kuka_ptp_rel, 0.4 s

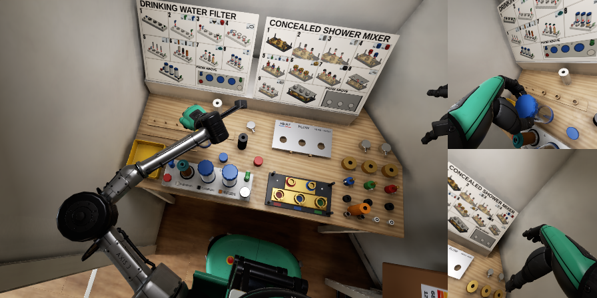R joints -30 138 47 94 94 -53 49, 586 -208 466, 21 0 -98, 98 0 21, 96, tips 15 -12 123, 21 106 124, 4 106 125, -13 107 122, -28 104 102. L joints 116 64 -115 107 62 -87 97, 509 356 254, -1 0 -100, -60 -80 1, 48, tips 15 -14 125, 24 -77 126, 7 -77 126, -10 -43 56, -22 -42 51. Torso joints 331. Base. Camera 204 191 1023, 30 9 -95, 25 -97 -1

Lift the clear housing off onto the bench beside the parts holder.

R: PTP_REL {A1 0.07, A2 -0.03, A3 0.02, A4 0.02, A5 0.03, A6 -0.05, A7 -0.02}
L: PTP_REL {A1 -7.44, A2 -3.53, A3 -4.19, A4 -4.01, A5 -5.37, A6 10.18, A7 3.44}
L: GRIP(33.1)
